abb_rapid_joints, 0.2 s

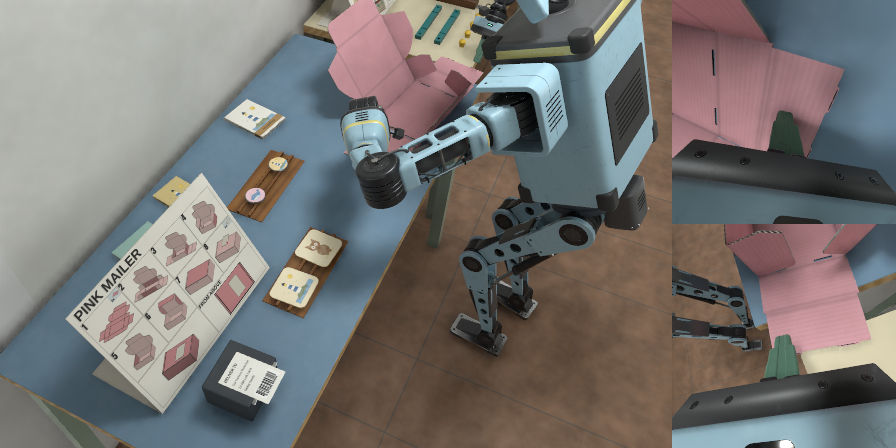R joints 112 81 -109 121 -65 49 -69, 368 -277 850, -1 63 -78, 100 2 0, 0. L joints 91 65 -84 118 -96 65 -129, 414 243 815, 0 -32 -95, -1 95 -32, 0. Torso joints 409. Base. Camera -253 1346 2041, 38 -52 -77, -81 -59 0
T_ROB_R: MoveAbsJ [111.6,81.2,-109.5,120.8,-64.9,49.0,-69.4], vmax, fine, tool0;
T_ROB_R: g_MoveTo 0.0;
T_ROB_L: MoveAbsJ [90.8,64.8,-83.8,118.4,-95.7,65.1,-128.7], vmax, fine, tool0;
T_ROB_L: g_MoveTo 0.0;
Set_torso [409.3];
Set_base [0.0,0.0,0.0];

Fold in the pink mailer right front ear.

T_ROB_R: MoveAbsJ [109.1,83.5,-109.3,116.7,-61.1,50.5,-77.8], vmax, fine, tool0;
T_ROB_L: MoveAbsJ [89.9,64.1,-84.5,117.3,-96.6,64.4,-128.9], vmax, fine, tool0;
Set_base [-0.1,0.0,0.0];
